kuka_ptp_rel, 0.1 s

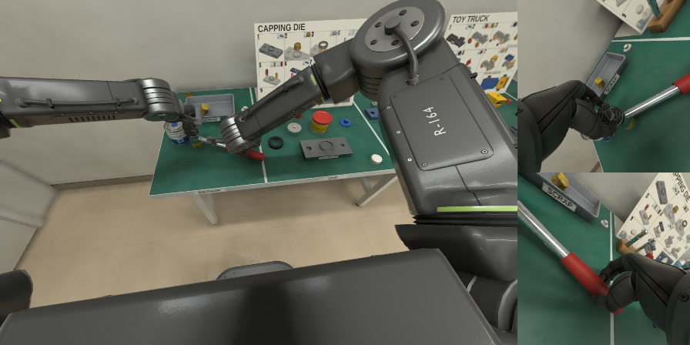R joints 109 8 -128 104 65 -70 125, 514 -21 30, 0 0 -100, 93 -35 0, 23, tips 13 21 104, 20 57 105, 6 57 105, -9 36 47, -18 35 42. L joints 111 39 -121 107 58 -55 67, 576 152 98, 7 14 -99, -98 21 -4, 19, tips 11 -18 105, 12 -61 105, 6 -38 52, -9 -36 47, -18 -35 43. Torso joints 586. Base. Camera 123 -8 493, 54 -7 -84, -13 -99 0

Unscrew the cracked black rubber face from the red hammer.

R: GRIP(8.0)
L: PTP_REL {A1 -0.14, A2 -0.04, A3 0.03, A4 -0.19, A5 -0.03, A6 0.08, A7 -0.09}
L: GRIP(21.0)
L: SET_thumb({thumb_x 0.1, thumb_y 1.5, thumb_z 0.2})
L: SET_index({index_x -0.3, index_y -1.1, index_z 0.1})
